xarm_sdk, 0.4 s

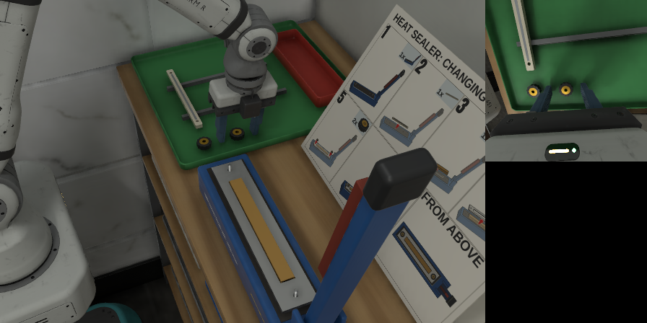R 503 17 21, -6 12 -99, 99 -9 -7, 57. Base. Camera 157 -687 717, 32 63 -70, 89 -46 -1
arm.set_servo_cartesian([502.9, 17.0, 21.3, -175.9, -6.6, 84.6])
arm.set_gripper_position(438)
base.move(0.0, 0.0, 0.0)

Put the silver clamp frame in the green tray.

arm.set_servo_cartesian([502.7, 17.2, 24.0, -175.9, -6.6, 84.6])
arm.set_gripper_position(489)
base.move(0.1, 0.0, 0.0)
